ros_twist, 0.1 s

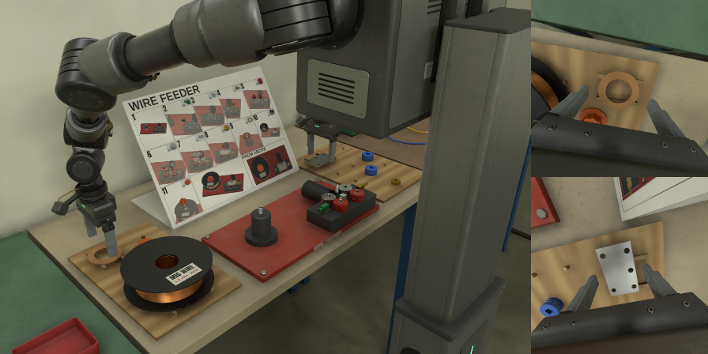R 554 -401 41, 0 0 -100, 100 2 0, 78. L 574 373 57, 0 0 -100, 100 -3 0, 102. Base. Camera -414 755 731, 65 -61 -46, -69 -73 -1

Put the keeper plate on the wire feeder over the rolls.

right_twist: {linear: {x: -0.004, y: 0.009, z: -0.031}, angular: {x: 0.00, y: 0.00, z: 0.00}}
right_gripper: {position: 0.078}
left_twist: {linear: {x: 0.000, y: 0.000, z: 0.000}, angular: {x: 0.00, y: 0.00, z: 0.00}}
left_gripper: {position: 0.102}
cmd_vel: {linear: {x: 0.000, y: 0.000}, angular: {z: 0.00}}
